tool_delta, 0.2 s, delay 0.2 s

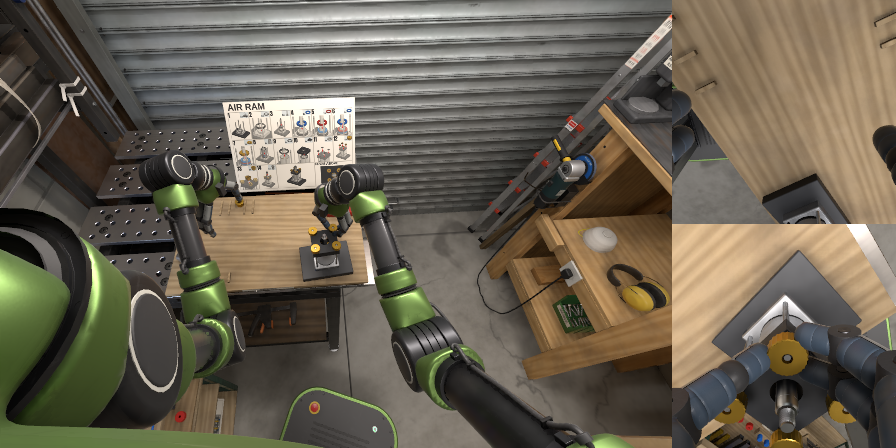R -9 703 460, 0 100 0, 87 0 -50, 13, tips 0 -16 145, 12 15 146, -12 15 146. L -301 674 485, 0 100 -1, 45 1 89, 110, tips 0 64 145, 12 -63 147, -12 -63 147. Base. Camera 859, 0 83 56, 100 0 0

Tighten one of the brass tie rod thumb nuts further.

R501501499500500501504t500497500i500502500m500502500 L500500500t500500500i500500500m500500500 B500500500
